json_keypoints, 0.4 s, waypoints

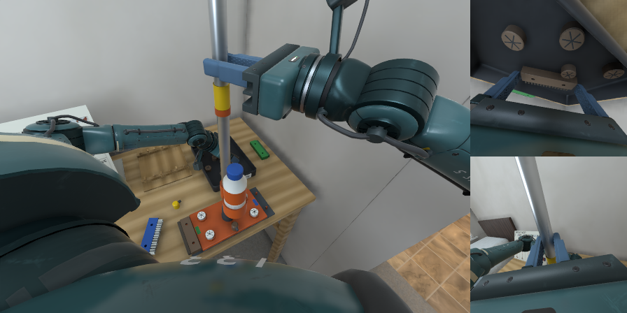R 331 211 458, 4 100 -3, 100 -4 0, 21. L 533 358 30, 55 -9 -83, 16 99 0, 110. Base. Head 32 46. Camera 98 42 566, 59 37 -72, 52 -85 0
{"right": {"points": [326.1, 91.6, 462.2, 310.5, 212.2, 458.4, 351.0, 210.7, 458.4]}, "left": {"points": [466.8, 368.6, 129.6, 543.7, 421.7, 30.0, 522.3, 293.5, 30.1]}, "base": [0.0, 0.0, 0.000], "head": [0.551, 0.798]}

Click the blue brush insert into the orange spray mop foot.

{"right": {"points": [326.5, 91.8, 460.7, 321.5, 212.1, 456.4, 341.5, 211.3, 456.4]}, "left": {"points": [460.8, 370.2, 152.1, 535.3, 424.2, 51.3, 516.8, 295.5, 52.5]}, "base": [-0.2, -0.1, 0.000]}
